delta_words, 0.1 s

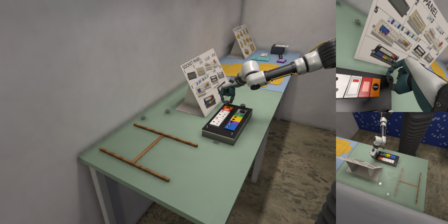R 299 533 1061, 0 100 0, -57 0 82, 4, tips 3 33 124, 29 59 125, 7 45 69, -10 42 62, -21 41 56. Base. Camera 599, -2 48 87, 100 4 0

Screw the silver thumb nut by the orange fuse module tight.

R right 0 close 4t513511498i493487496m500500500r500500499l500500500 B500500500
